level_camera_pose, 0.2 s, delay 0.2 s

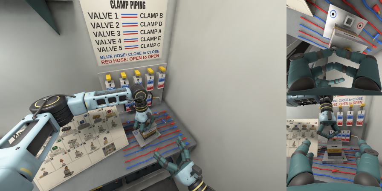R 112 460 204, -51 -7 86, 86 0 51, 112, tips 19 -66 131, 19 66 131, -19 66 131, -19 -66 131. L 15 478 316, 16 98 -14, 64 1 77, 5, tips 19 10 108, 19 -11 108, -19 -6 108, -19 6 108. Base. Camera 1471, 0 62 78, 100 0 0
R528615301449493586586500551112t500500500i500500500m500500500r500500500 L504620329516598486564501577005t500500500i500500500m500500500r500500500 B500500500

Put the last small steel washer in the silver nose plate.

L503620329516598486563501577012t500504500i500497500m500494500r500506500
